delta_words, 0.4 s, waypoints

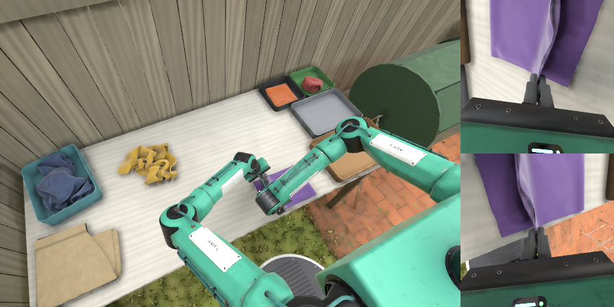R 239 998 375, 43 86 29, 77 -51 38, 3. L 174 997 509, 49 86 16, -77 51 -38, 3. Base. Camera 1067, 2 85 53, 100 -2 0

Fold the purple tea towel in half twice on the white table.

R left 24 down 37 near 12 tipaway 2 tipright 4 close 1 L left 20 down 39 near 7 tipaway 2 tipright 4 close 1 B500500500
